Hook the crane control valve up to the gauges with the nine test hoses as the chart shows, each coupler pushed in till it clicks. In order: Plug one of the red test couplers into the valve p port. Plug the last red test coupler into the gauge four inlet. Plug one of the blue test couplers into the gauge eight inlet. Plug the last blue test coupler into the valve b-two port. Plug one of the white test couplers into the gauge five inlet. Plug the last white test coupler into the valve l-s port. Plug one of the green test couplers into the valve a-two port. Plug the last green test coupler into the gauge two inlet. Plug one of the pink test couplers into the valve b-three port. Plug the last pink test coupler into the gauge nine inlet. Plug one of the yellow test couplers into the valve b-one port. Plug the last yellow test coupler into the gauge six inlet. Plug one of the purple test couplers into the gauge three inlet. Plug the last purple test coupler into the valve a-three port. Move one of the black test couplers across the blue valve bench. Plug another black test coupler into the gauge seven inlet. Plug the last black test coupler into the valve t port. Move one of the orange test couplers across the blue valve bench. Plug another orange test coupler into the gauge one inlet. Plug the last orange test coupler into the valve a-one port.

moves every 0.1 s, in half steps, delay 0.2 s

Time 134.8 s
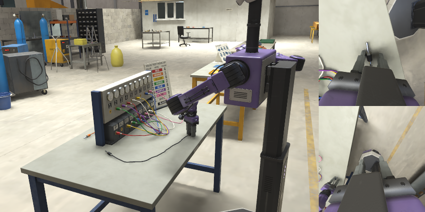C518 R640619747505600506599494511043e713580700 L549686663500600501550500413038e522609586

hold
R499500510 L498478499
R498498520 L498450499500500500504
R495498522 L496410499500504500500
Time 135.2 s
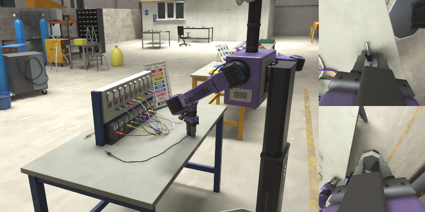C518 R640619747505600506599494511043e713580700 L549686663500600501550501413038e522609586

R491500514502502501500 L492390493500512500500
R478504510504506501500 L474404475501534496500
R459508510506510500500 L458436455500556494500
R443514507508514501500 L443466444501572492500
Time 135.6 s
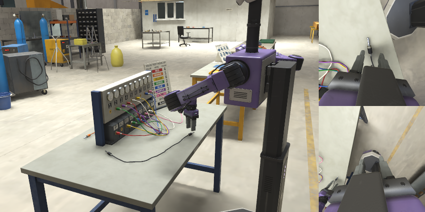C518 R639619750505600506599494511043e712580703 L548672663500600501548501412042e518602585

R432516503508514501500 L439480441501578492500
R422520496508514501500 L437488442499578489500e485466436
R416522488508514501500 L441488441499578491500
R405526476508514501500 L439488441497578491500
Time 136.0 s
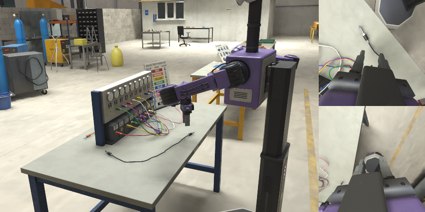C518 R631621752505599509600494503043e708581711 L539663653505600501510501400042e512593574

R397528461510514501500 L441488441497578491500
R388532443508514501500 L441490441494578492500
R385534425508514501500 L444488444494576492500
R391536408508514502500 L446488445494574494500
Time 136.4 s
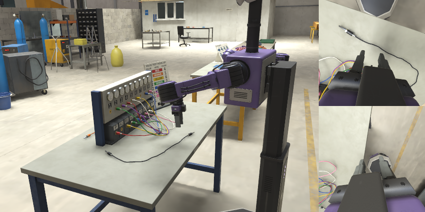C518 R614626748507599514600494494043e697579725 L527661642510599496462500408042e511586565

R400536392508512502500 L450488446494570494500
R413534379506512502500 L454490447493568496500
R425532369506510502500e328462539 L453490449493566496500
R441528363504512501500e328480518 L451490449492566498500
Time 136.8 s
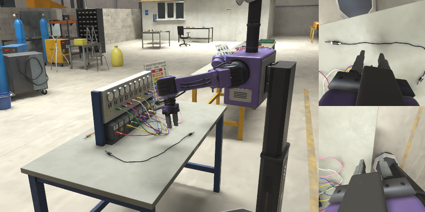C518 R597631735509598518599494485043e673570741 L518659633511599489428500431042e510579560

R456526358504512499500e325494501 L450488446492568498500
R473520357504512499500e330506481 L449488442492572499500
R488516355506512500500e338518467 L450486440490574499500
R504510365506514500500e357520456 L449488437489576501500
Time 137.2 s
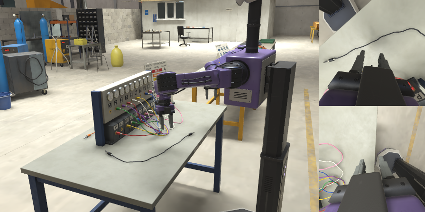C518 R583637709511597523597494476043e641564746 L507657622506598480404500472042e510574556

R516508377506514500500e376528449 L449486437489578501500
R525504395504514499500e398526446 L445486436491578503500
R533502410505514497500 L447488437491578503500
R537498426505514497500 L447488437492578506500
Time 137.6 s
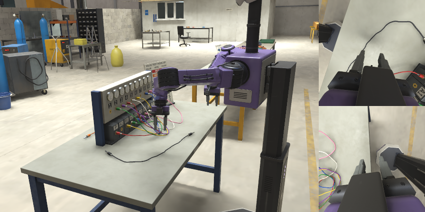C518 R582640685514595527595495468043e614567739 L496655612495596474402500519042e511568551

R539498437508516496500 L447490437492578506500
R540500448508516496500 L447494437492578506500e533498429
R537504455508514496500 L449498437491578508500
R520516456508514496500 L450504440493578510500
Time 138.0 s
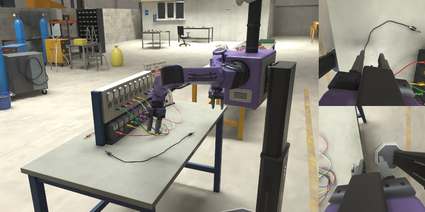C518 R589640670517594529591496460043e600571730 L486652601479595476423499564042e515564540

R500528454508514496500 L453508443494578511500
R482540450508514494500 L455516444496578511500
R473546447508514494500 L455522444496578511500
R469548446508514494500 L456524446498578512500
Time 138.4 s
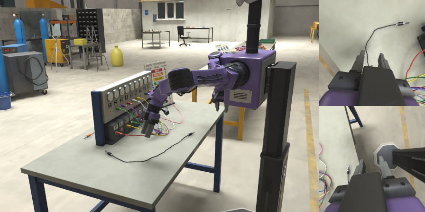C518 R593641663522592532588496452043e591576722 L477652593466593484457500590042e523566526

R469548446508514496500 L458524447500576513500
R472548449508514496500 L458524449502574513500e567532448
R473546453508512496500 L461524452503570511500e551522464
R478538464505510497500 L468518462503556509500
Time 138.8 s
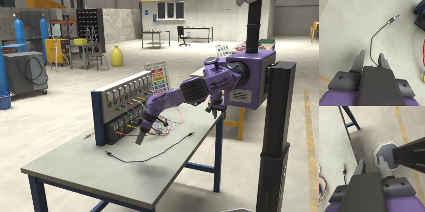C518 R588650652529589535582496443043e583583709 L469657583456590505511500599042e536573513

R485528474503506499500 L475512473502540507500
R492514487500504500500 L485504487
hold
L500498500500502500500
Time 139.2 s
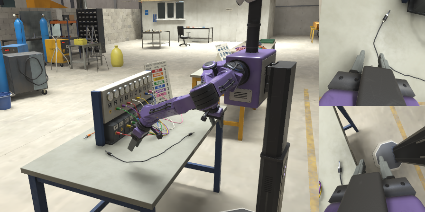C518 R584657645534587537578496438043e580588700 L464660576456587522544500590042e543576508

hold
L500500500
hold
hold
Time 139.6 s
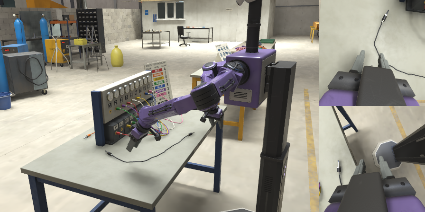C518 R584658644534587537577496437043e580589699 L463660575456586525550500587042e543577507

hold
hold
L501500503
L501500503
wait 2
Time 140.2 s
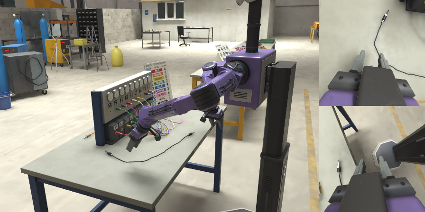C518 R583658644534587536578496437043e580589699 L463660575456586525550500587042e543576507

R490498491500508500500
R479498481500516500500
R473498474500520500500e499518483
R474500477500518500500 L499500502
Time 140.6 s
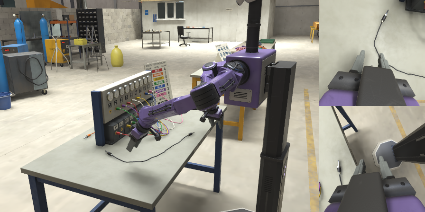C518 R583658643534587536577496436043e580589699 L463661576456586525550500587042e543576507

R484500484500512500500
hold
hold
hold
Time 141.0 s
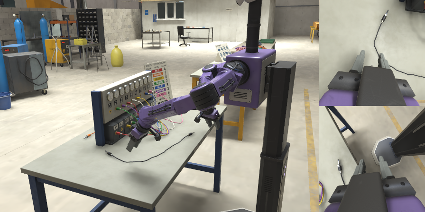C518 R579658639539587532569496428043e580592696 L463661576456586525550500587042e543576508

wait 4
L501498498
hold
hold
hold
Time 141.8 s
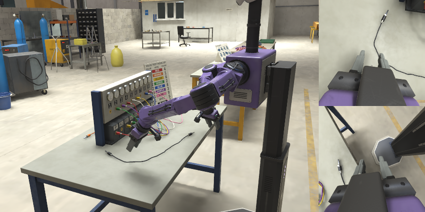C518 R579658639538587532569496428043e580592696 L463661576456586525550500587042e543576508

B501500500
B508500500
B521500500
L495502503 B537500500
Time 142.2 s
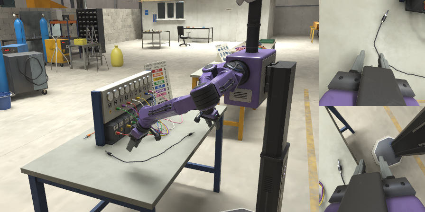C518 R579658639538587532569496428043e580592696 L463660576456586525550500587042e543576507

B550500500
R492504506499500497500 B558500500
B561500500
L502500501 B559500500
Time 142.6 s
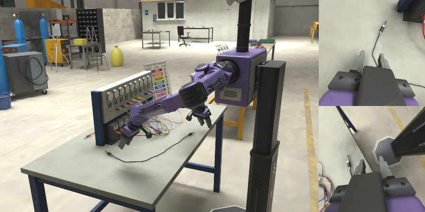C518 R565658647538587532569497428043e568592703 L449660584456586525550500587042e532576514

B552500500
B541500500
B527500500
hold
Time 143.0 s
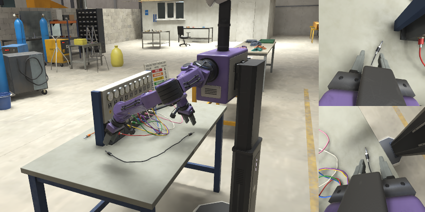C518 R547658658539586532569496428043e548592715 L431661595457587525550500587042e512576527

hold
hold
hold
hold
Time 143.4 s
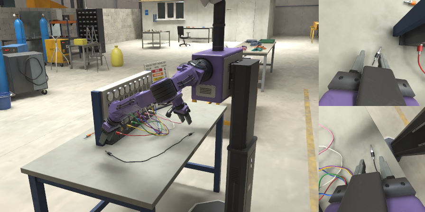C518 R541658662539586532569495428043e542592719 L425661599457587525550500587042e505576531

hold
R497500501
hold
hold
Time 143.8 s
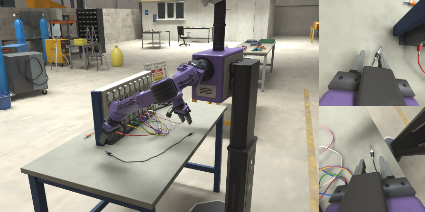C518 R541658662539586532569496428043e542592719 L425661599456587525550500587042e506576530

hold
hold
R499504502 L499504502
R500518500500498500500 L500518500
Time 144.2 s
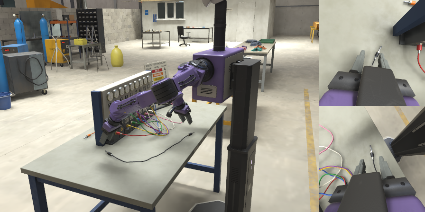C518 R541658662539587532569496428043e542592719 L426660598456586525550500587042e506576530

R501538498500496500500 L500536500
R501548498500494500500 L499548502
R499548497500494500500 L499548504
R498532499 L499532502
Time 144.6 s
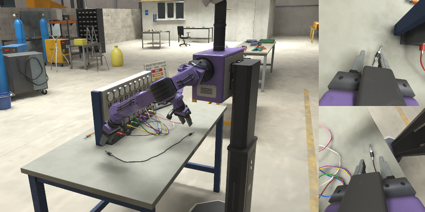C518 R541662661538586533570496429043e543593718 L426664598456586525550500587042e504576531

hold
hold
R502500501 L502498501
hold
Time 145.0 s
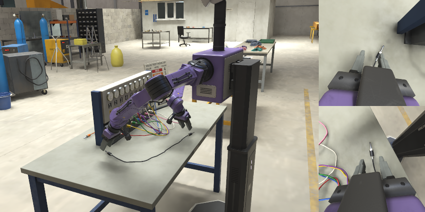C518 R541667661538586534572496430043e543596716 L425670599456586525550500587042e500574534

hold
hold
R503502503503500499491 L503502505501506503492
R508504509506500496500 L505504510504514506500
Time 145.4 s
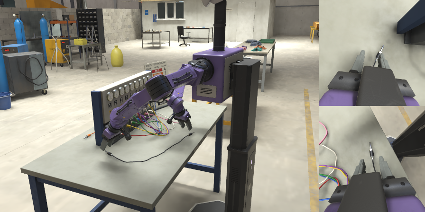C518 R541667661538586533572496430043e543596716 L425670599456586525550500587042e500574534

R514508515509500492500 L508510520507524511500
R517512520512500489500 L510512526510530514500
R522514524514500488500 L513516531512536514500
R521520526515500486500 L514520530512536514500
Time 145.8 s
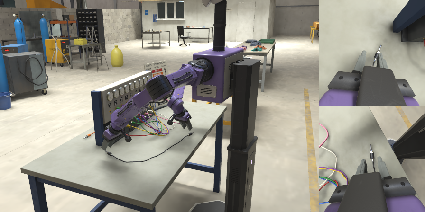C518 R542668663540584537571496430034e543596715 L427671601455584532558500581034e500574534

R517534520512502489500 L508534521511528512500
R509550511 L505548512506516508500
R504552506 L502550507503508503500
R501542503 L505544504
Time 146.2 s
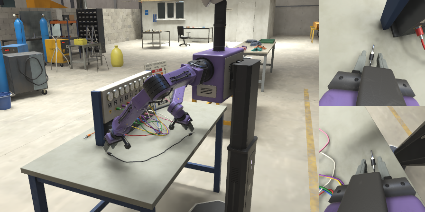C518 R546673667547577543571497429034e543597713 L429675606457577546573500568034e498574536

R500524500 L504524501
L503510499
R500502500500498500500
hold
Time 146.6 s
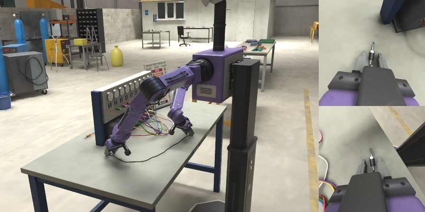C518 R546680667547577543570497429034e544602711 L429682607457577548575500567034e494577540

L500500500
R500500500500500500466 L500500500500500500466
hold
hold
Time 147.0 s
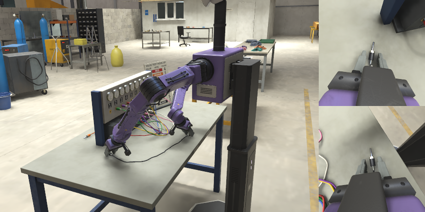C518 R546680667547577544571497430033e544602711 L429682607457577548574500567034e494577540

hold
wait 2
R498476499500494500500e499500502 L503476499500498500500e504482493
R496456501500488500500e488472505 L505454497498496499500e517474480
R490446505500484500500 L509442499499496497500
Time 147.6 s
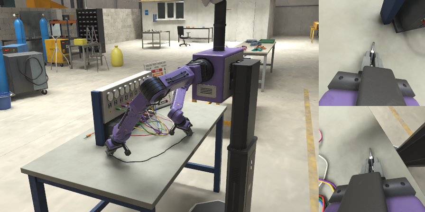C518 R546680667547577544571497430014e544602711 L429682606457577548574500567014e494577540

R487450515502482501500 L515448505496496494500
R486456518502482501500 L516452509496496494500
R483456522502482501500 L515452511494496494500e539514471
R482458524502482501500 L514448509496496494500e531502476
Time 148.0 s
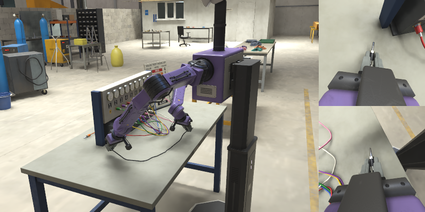C518 R544672668543577548577497436014e542596712 L431674606457578546573500569014e499574535

R470448541501474503500 L523434514490494491500e523486480
R459436562501464503500 L534416519484492484500e518480485
R451432575503460505500e493440527 L538408525481492481500e508474494
R456438572503462503500e500420540 L534414526483492482500e498474499
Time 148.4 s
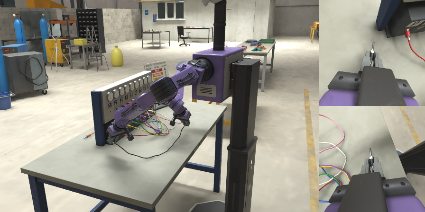C518 R541665672537577552583498444014e540587714 L433666608459581542571500570014e505575531

R461448563503466503500e500448519 L531428522485494482500e490472505
R463450557501470503500e503460518 L527434521488494486500e487474508
R467456550501472503500e515436530 L525442519489494488500e488480511
R470458549499474504500 L524448523491494489500e486486510
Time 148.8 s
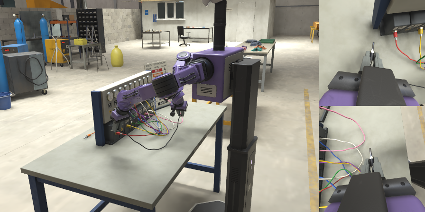C518 R532652685520577561595501468014e540573721 L440649612466589530567500574014e506570530

R474460548499476504500 L524452523491494489500e485492514
R473460546499476502500 L522450524491494489500e482492515
R468456561501470504500 L531448540491494489500e476522515
R461448582502460507500 L542438564493492489500e462560528
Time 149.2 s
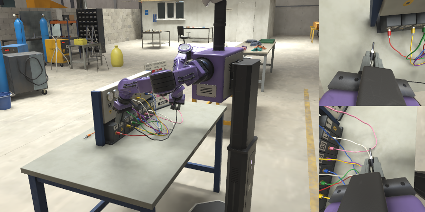C518 R526644694508577563599503485014e543562727 L444639615472593523564500577014e504567531

R461448597502454507500 L552438594496490494500e445590547
R468454601499452508500 L556450619500488500500e428584573
R474468599499456508500 L558470639504490508500e420566592
R481478593498458508500 L555484648508492513500e420542605
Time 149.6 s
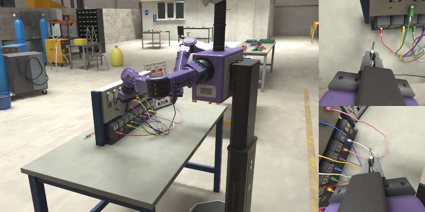C518 R519636707490577563599506508014e552551738 L451629625477596518560500580014e498575536

R483484587498462508500 L553496647510492516500e427536617
R486486584498462508500 L552504645512492516500e436534627
R488488582498464508500 L555506644512492516500e446534636
R491488581496464507500 L553504643512492516500e458528644
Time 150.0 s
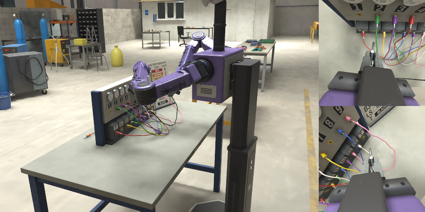C518 R515631723472577558594510532014e570545753 L460626647472594519556500583014e484585554

R489488580496464507500 L554502646511494518500e470522652
R488488582496462507500 L551504647511494518500e484516654
R486488584496464507500 L553504647511494518500e498510657
R486488584494464506500 L551504647512492516500e513504655
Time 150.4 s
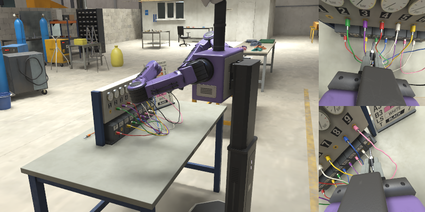C518 R512629739455576546582516555014e592547764 L470626676460589523551501586014e475590580

R484490581494464506500 L550504646512492516500e528500654
R484494581494462504500 L548504646512492516500e543500648
R478526562494464506500 L535510631510494516500e549502627
R472570535491466508500 L519516611507494511500e550508598
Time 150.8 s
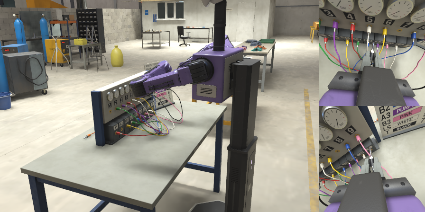C518 R509627754443576532567521571014e614553767 L480627703449582525546501589014e476591609

R470614503489472507500 L496522578504496506500e540514563
R469636478490478505500 L480526550
R466640462492486504500 L467530529502498501500
R462632456495490503500 L460534521
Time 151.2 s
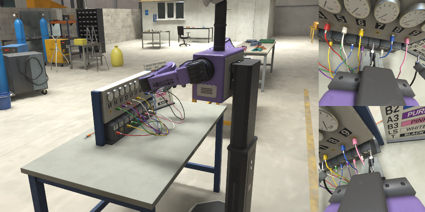C518 R505637763435574515549527583014e615558768 L485629724442577526542501591015e485591629

R463608459 L461532517
R469580467 L469528513
R480546479 L481518507
R489520488 L491508501
